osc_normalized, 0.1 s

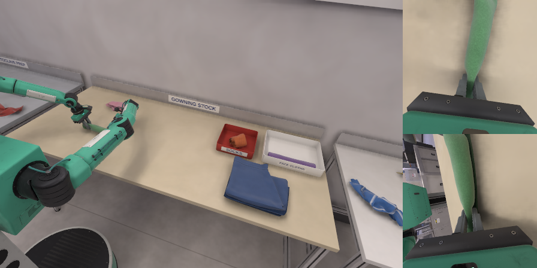R 644 -52 27, -77 26 -59, 61 -1 -79, 12. L 650 129 26, 15 -21 -97, -99 3 -16, 14. Base. Camera -243 -822 901, 76 17 -62, 27 -96 7

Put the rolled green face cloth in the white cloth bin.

[-0.023, -0.001, 0.025, 0.000, 0.000, 0.000, 0.27, 0.000, 0.000, 0.000, 0.000, 0.000, 0.000, 0.85, 0.000, 0.000, 0.000]
